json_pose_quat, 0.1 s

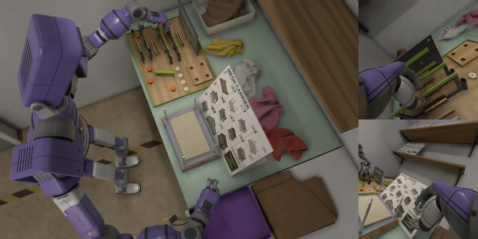R 516 -260 235, 14 53 -84, 60 63 50, 34, tips 15 23 124, 24 71 125, 6 71 125, -10 40 66. L 373 562 143, 0 0 -100, -96 -29 0, 22, tips 15 -28 124, 23 -65 125, 6 -65 125, -10 -40 66. Base. Camera 454 -413 1414, -2 35 -94, 100 -8 -5
{"right": {"position": [0.516, -0.260, 0.235], "rotation": [0.024, -0.324, -0.902, -0.285], "gripper": 0.034, "thumb": [0.015, 0.023, 0.124], "index": [0.024, 0.071, 0.125], "middle": [0.006, 0.071, 0.125], "ring": [-0.010, 0.040, 0.066]}, "left": {"position": [0.373, 0.562, 0.143], "rotation": [0.001, -0.802, 0.597, -0.001], "gripper": 0.022, "thumb": [0.015, -0.028, 0.124], "index": [0.023, -0.065, 0.125], "middle": [0.006, -0.065, 0.125], "ring": [-0.010, -0.040, 0.066]}, "base": [0.000, 0.000, 0.000]}

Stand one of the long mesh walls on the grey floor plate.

{"right": {"thumb": [0.015, 0.022, 0.124]}, "left": {"position": [0.371, 0.561, 0.128], "rotation": [0.002, -0.802, 0.597, -0.001], "gripper": 0.015, "thumb": [0.015, -0.032, 0.124], "index": [0.023, -0.061, 0.125], "middle": [0.006, -0.060, 0.125]}}
